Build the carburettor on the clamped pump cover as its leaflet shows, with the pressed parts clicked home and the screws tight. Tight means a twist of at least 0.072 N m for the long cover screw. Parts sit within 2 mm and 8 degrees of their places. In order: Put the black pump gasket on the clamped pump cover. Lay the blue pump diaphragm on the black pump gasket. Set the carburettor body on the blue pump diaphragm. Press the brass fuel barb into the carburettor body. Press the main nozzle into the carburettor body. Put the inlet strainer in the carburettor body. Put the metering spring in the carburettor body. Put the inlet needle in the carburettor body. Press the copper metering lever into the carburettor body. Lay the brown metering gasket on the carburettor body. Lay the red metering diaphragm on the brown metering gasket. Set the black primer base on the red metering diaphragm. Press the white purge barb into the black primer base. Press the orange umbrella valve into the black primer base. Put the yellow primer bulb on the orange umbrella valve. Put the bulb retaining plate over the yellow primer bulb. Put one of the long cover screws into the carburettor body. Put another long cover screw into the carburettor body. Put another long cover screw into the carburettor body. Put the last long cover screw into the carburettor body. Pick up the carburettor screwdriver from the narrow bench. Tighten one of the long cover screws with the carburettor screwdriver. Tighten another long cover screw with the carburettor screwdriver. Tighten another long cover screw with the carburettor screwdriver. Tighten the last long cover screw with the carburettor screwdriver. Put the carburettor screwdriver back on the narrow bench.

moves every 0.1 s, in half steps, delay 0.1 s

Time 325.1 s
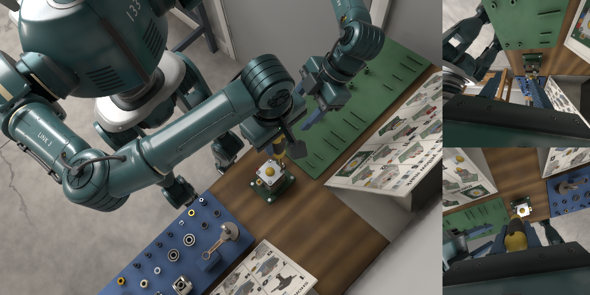C564 R498665324500600500428500430033e430623296 L509685350445581479536500407060e529650435

R498506500500432500500
R500510500500482500500
R502508500500542500500
R502504502500588500500
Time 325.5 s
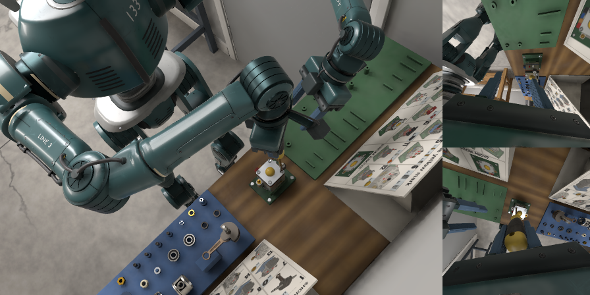C564 R498666324500600500467500406033e430624295 L509684350445581479536500407060e529650435

R502502502500610500500
R502502502500612500500
R504502500500614500500
R504502500500614500500
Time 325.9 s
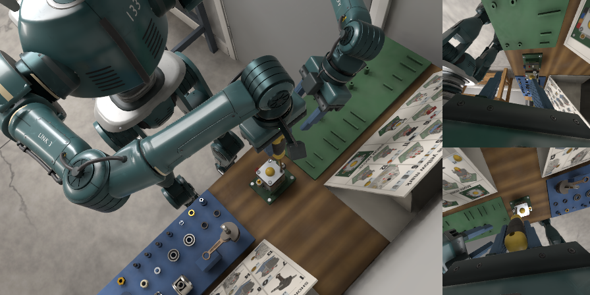C564 R498666325500600500415500447033e430623296 L509685350445581479536500407060e529650435

R504502500500614500500e504506503
R502502498500612500500
R502502498500614498500
R502502498500614498500
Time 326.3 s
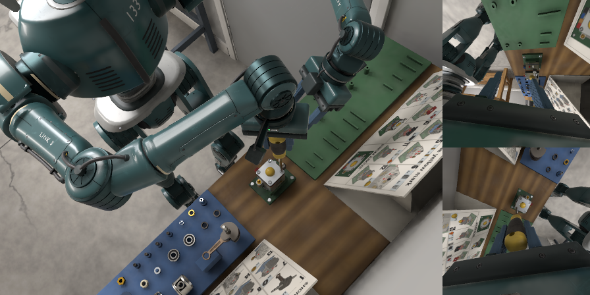C564 R499666325499600500403499525033e430624296 L509685350445581479536500407060e529650435

R502502498500612500500
R504502498500612500500
R502502498500614500500
R500502498500614500500
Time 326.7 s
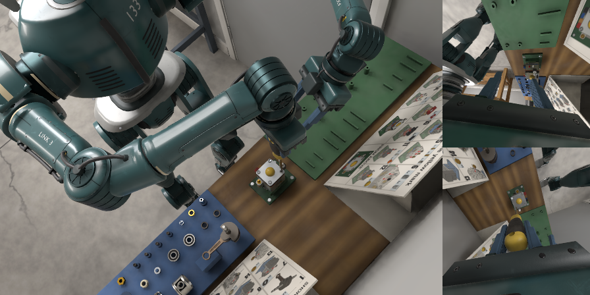C564 R499666324499600500453499588033e430623296 L509685350445581479536500407060e529650435

R498502496500612500500
R498502496500612500500
R498502498500614500500
R500502500498614500500
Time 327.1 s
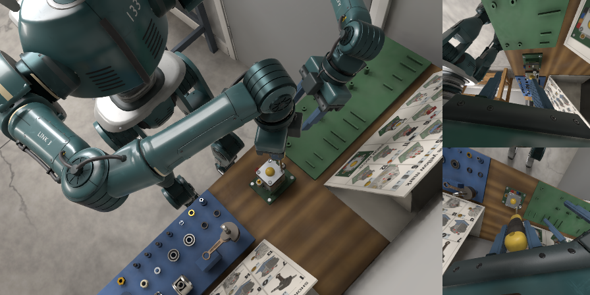C564 R499666323500600501542499591033e429622295 L509685350445581479536500407060e529650435

R500500500498612500500
R500500500500614500500
R498500500500614500500
R496502500500614500500
